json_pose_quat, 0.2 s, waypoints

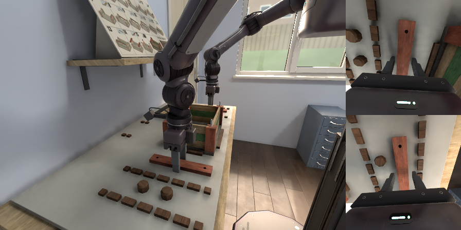R 471 -217 45, 0 0 -100, 9 -100 0, 48. L 421 337 24, 0 0 -100, 9 -100 0, 46. Camera 251 702 323, 43 -83 -34, -89 -45 -3
{"right": {"position": [0.471, -0.217, 0.045], "rotation": [0.001, 0.999, 0.045, -0.001], "gripper": 0.048}, "left": {"position": [0.421, 0.337, 0.024], "rotation": [0.002, -0.999, -0.045, 0.001], "gripper": 0.046}}

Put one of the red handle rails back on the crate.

{"right": {"rotation": [0.001, 0.999, 0.046, -0.001]}, "left": {"rotation": [0.002, -0.999, -0.045, 0.002], "gripper": 0.006}}
